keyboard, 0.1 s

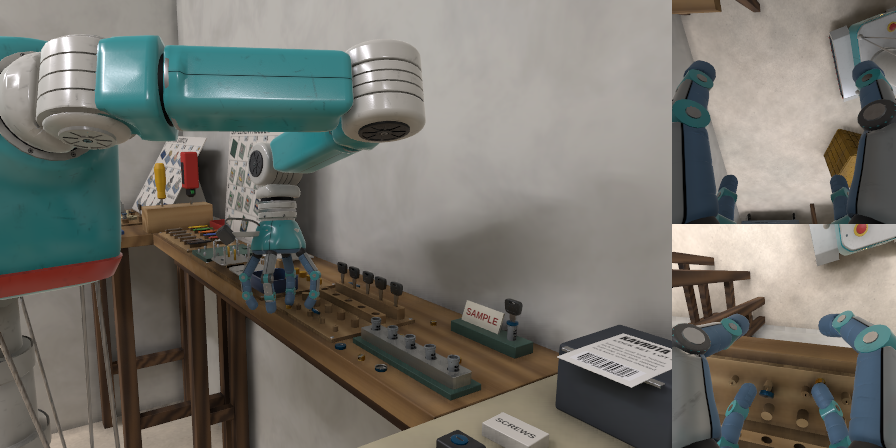R -87 268 823, 4 98 -21, 21 19 96, 76, tips 0 -45 123, 44 0 123, 0 45 123, -44 0 123. L -712 57 1272, 0 100 0, 96 0 -26, 126, tips 0 73 123, 73 0 123, 0 -73 123, -73 0 123. Base. Camera 294, 0 18 98, 100 0 0

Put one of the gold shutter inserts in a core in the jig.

R> r5 x1
